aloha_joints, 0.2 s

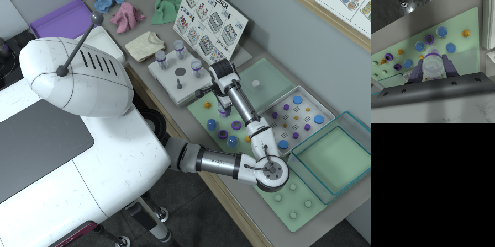R joints 57 88 -82 137 94 -98 90, 560 64 191, 1 -1 -100, 15 99 -1, 45. Torso joints 665. Base. Camera 175 -487 1261, 19 47 -86, 83 -55 -12
[0.987, 1.534, -1.426, 2.399, 1.644, -1.704, 1.567, 0.41, 0.665, 0.000, 0.000, 0.000]

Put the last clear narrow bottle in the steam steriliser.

[0.808, 1.545, -1.420, 2.369, 1.654, -1.697, 1.717, 0.32, 0.665, 0.000, 0.000, 0.000]
